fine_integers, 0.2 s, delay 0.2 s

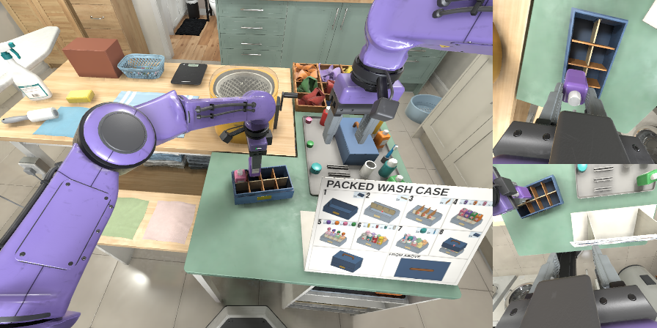R 448 -198 382, 0 0 -100, 0 -100 0, 56. L 579 -28 143, 0 0 -100, -99 -13 0, 38. Base. Head 0 52. Camera 126 0 701, 62 0 -79, 0 -100 0
44819,-19837,38216,31402,6,-14,5633,57930,-2759,14344,23652,-20649,75,3833,0,0,0,-1,9075

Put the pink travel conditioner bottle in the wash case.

44804,-19843,38220,31402,6,-13,5633,57935,-2777,13198,23657,-20651,82,2841,0,0,2,16,9080
